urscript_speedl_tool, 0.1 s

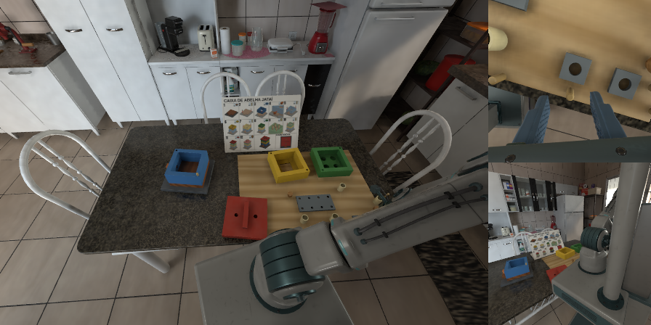R 503 772 321, -6 99 12, 90 0 43, 44. Base. Camera 838, 0 77 64, 100 0 0

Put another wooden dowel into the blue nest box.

speedl(in_tool([-0.007, 0.002, 0.063, 0.00, 0.00, 0.00]), a=5)
rq_move(152)
set_base([0.000, 0.000, 0.00])
